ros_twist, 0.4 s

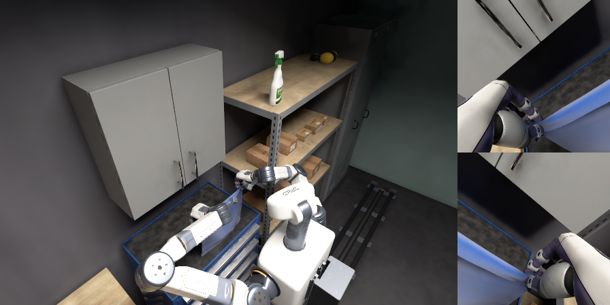R 461 -191 308, 24 0 -97, 97 -1 24, 0, tips 13 41 125, 21 53 126, 4 55 126, -12 47 122, -28 49 109. L 462 86 308, 25 0 -97, -97 0 -25, 1, tips 14 -38 125, 20 -54 126, 4 -53 126, -12 -47 122, -27 -49 109. Base. Camera -165 576 1252, 55 -60 -59, -75 -66 -2

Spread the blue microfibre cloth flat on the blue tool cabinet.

right_twist: {linear: {x: 0.089, y: -0.001, z: -0.066}, angular: {x: 0.00, y: 0.00, z: 0.00}}
right_gripper: {position: 0.000}
right_thumb: {thumb_x: 0.000, thumb_y: 0.000, thumb_z: 0.000}
right_index: {index_x: 0.000, index_y: 0.000, index_z: 0.000}
right_middle: {middle_x: 0.000, middle_y: 0.000, middle_z: 0.000}
right_ring: {ring_x: 0.000, ring_y: 0.000, ring_z: 0.000}
right_little: {little_x: 0.000, little_y: 0.000, little_z: 0.000}
left_twist: {linear: {x: 0.089, y: 0.001, z: -0.067}, angular: {x: 0.00, y: 0.00, z: 0.00}}
left_gripper: {position: 0.000}
left_thumb: {thumb_x: 0.000, thumb_y: 0.000, thumb_z: 0.000}
left_index: {index_x: 0.000, index_y: 0.000, index_z: 0.000}
left_middle: {middle_x: 0.000, middle_y: 0.000, middle_z: 0.000}
left_ring: {ring_x: 0.000, ring_y: 0.000, ring_z: 0.000}
left_little: {little_x: 0.000, little_y: 0.000, little_z: 0.000}
cmd_vel: {linear: {x: 0.000, y: 0.000}, angular: {z: 0.000}}
